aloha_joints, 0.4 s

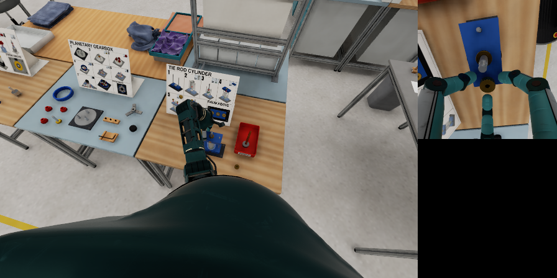R joints -24 28 69 -37 -80 -115, 550 141 962, 0 -1 -100, -76 65 -1, 41, tips 0 -29 153, 25 14 152, -25 15 152. Torso joints 842. Base. Camera 95 15 1720, 48 11 -87, 21 -98 0
[-0.425, 0.493, 1.211, -0.638, -1.401, -1.999, 0.28, 0.000, -0.029, 0.153, 0.025, 0.014, 0.152, -0.025, 0.015, 0.152, 0.842, 0.000, 0.000, 0.000]

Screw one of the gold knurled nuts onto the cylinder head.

[-0.352, 0.386, 1.384, -0.296, -1.131, -2.692, 0.28, 0.000, -0.029, 0.152, 0.025, 0.014, 0.152, -0.025, 0.014, 0.152, 0.842, 0.000, 0.000, 0.000]
